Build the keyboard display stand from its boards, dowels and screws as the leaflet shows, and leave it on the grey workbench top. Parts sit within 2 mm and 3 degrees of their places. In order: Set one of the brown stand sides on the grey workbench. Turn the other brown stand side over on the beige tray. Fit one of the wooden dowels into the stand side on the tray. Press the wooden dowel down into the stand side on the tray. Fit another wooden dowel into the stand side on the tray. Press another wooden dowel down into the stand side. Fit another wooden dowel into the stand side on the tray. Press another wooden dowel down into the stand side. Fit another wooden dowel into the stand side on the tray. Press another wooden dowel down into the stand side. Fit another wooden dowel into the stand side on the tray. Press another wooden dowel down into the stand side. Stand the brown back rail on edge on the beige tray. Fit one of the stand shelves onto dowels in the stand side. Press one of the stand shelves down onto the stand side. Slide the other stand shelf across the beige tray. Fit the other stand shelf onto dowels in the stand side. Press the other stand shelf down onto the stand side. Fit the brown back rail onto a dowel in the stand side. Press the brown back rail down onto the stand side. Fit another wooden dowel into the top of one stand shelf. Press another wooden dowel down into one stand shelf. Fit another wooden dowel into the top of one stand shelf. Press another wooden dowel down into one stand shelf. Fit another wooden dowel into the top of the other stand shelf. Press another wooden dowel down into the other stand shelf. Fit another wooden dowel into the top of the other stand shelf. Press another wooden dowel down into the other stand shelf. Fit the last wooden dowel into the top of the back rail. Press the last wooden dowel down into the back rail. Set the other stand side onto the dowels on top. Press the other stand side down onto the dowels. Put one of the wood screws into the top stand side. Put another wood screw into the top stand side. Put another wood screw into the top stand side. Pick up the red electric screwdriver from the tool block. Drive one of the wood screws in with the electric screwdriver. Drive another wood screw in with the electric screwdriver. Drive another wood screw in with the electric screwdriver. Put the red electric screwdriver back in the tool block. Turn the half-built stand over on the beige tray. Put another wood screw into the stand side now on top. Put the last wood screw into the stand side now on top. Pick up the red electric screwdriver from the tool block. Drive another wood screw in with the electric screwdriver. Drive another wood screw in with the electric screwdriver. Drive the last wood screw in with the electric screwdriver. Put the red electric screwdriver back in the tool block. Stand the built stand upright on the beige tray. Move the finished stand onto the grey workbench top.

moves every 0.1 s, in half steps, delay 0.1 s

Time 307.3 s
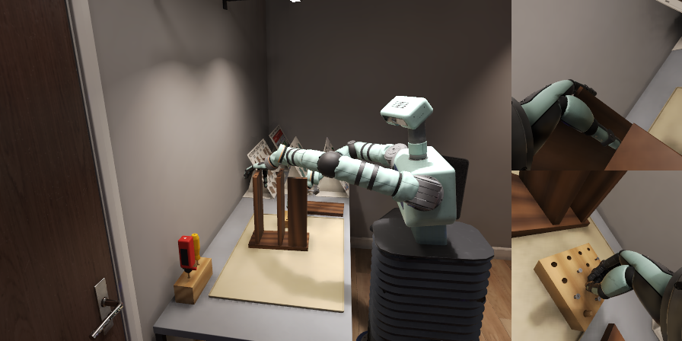C518 R540693669500600500400500494000t513533604i519546605m505546605e622627712 L495638637474595515583530452081t513510603i518411604m504410605e564596554

R498434487499498502500t500503499m500499499 L507408496
R490420476499496502500t499496502i501501501m500501501 L505410489
R480410469i500500501 L499414481500506500500e512476503
R471408464500496500500i500501501 L491422466500514500500e504480485
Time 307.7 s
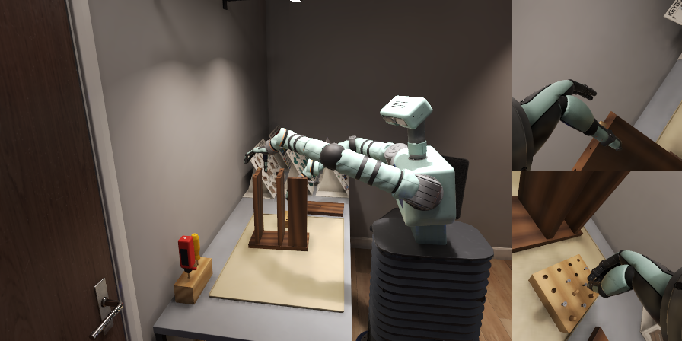C518 R539680667499600500400499493000t513536603i520546605m505545604e622621712 L496620636473595515582531453081t513510603i518411604m504410605e566591554

R468410460499496502500t500499500 L483442437500524500500
R467410455499496502500 L479468413499528498500
R466410453499496502500e459462469 L476498402499526498500
R464412452499496502500 L476520402501524498500
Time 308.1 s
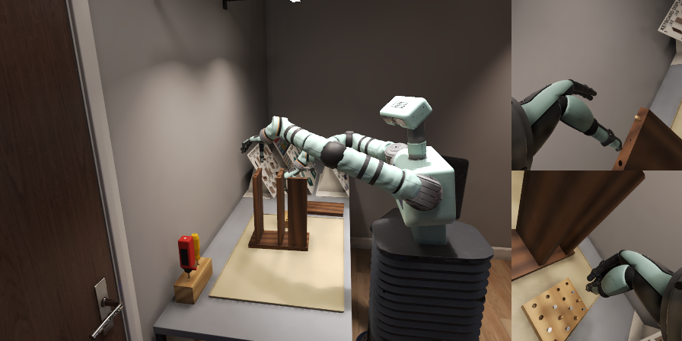C518 R532660659498600499401498490002t512532605i520546605m505547605e614613708 L492608624476595518574530440081t513510603i517411604m504410605e564588544

R463414450501496502500 L478532404501524498500
R463418450501496502500 L477538406499522498500
R461420449499496502500 L477540406499522498500
R457422446499496504500 L477536406499522498500
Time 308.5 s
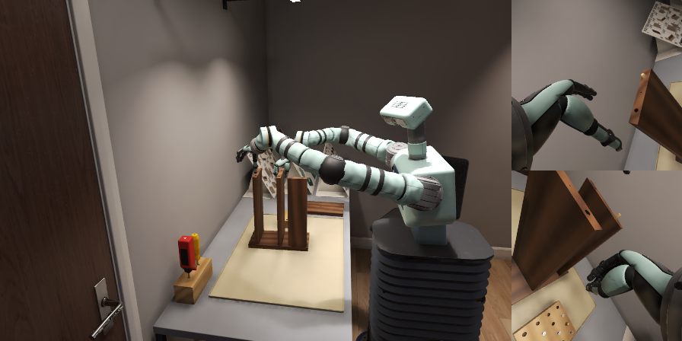C518 R522639646497600499401497486002t513532604i520547605m505547605e602603696 L486615601481596522561529426081t513510603i517411604m504410605e559599523

R456424444 L478530404499522498500
R457426442499496504500 L482522418498520499500
R455430439499496504500 L492512456498512499500
R453434439501496504500
